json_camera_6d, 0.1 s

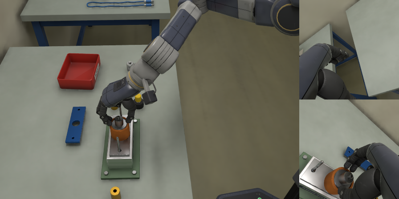R -86 56 823, 1 70 71, -100 3 -1, 36, tips 15 21 124, 23 72 125, 6 73 125, -10 40 66, -21 39 59. L 118 283 399, 1 70 71, 98 -13 12, 96, tips 15 12 123, 21 -106 124, 4 -106 125, -13 -107 122, -28 -104 102. Base. Camera 760, -1 -70 -71
{"right": {"position": [-0.086, 0.056, 0.823], "rotation": [0.029, 0.712, -0.701, -0.999, 0.029, -0.012], "gripper": 0.036, "thumb": [0.015, 0.021, 0.124], "index": [0.023, 0.072, 0.125], "middle": [0.006, 0.073, 0.125], "ring": [-0.010, 0.040, 0.066], "little": [-0.021, 0.039, 0.059]}, "left": {"position": [0.118, 0.283, 0.399], "rotation": [-0.179, -0.701, 0.690, 0.984, -0.132, 0.121], "gripper": 0.096, "thumb": [0.015, 0.012, 0.123], "index": [0.021, -0.106, 0.124], "middle": [0.004, -0.106, 0.125], "ring": [-0.013, -0.107, 0.122], "little": [-0.028, -0.104, 0.102]}, "base": [0.000, 0.000, 0.000]}

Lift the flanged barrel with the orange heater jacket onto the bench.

{"right": {"position": [-0.086, 0.057, 0.824], "rotation": [0.029, 0.713, -0.701, -1.000, 0.028, -0.012], "gripper": 0.036, "thumb": [0.015, 0.021, 0.124], "index": [0.023, 0.072, 0.125], "middle": [0.006, 0.073, 0.125], "ring": [-0.010, 0.040, 0.065], "little": [-0.021, 0.039, 0.059]}, "left": {"position": [0.119, 0.283, 0.399], "rotation": [-0.179, -0.702, 0.690, 0.984, -0.133, 0.121], "gripper": 0.096, "thumb": [0.015, 0.012, 0.123], "index": [0.021, -0.106, 0.124], "middle": [0.004, -0.106, 0.125], "ring": [-0.013, -0.107, 0.122], "little": [-0.028, -0.104, 0.102]}, "base": [0.000, 0.000, 0.000]}
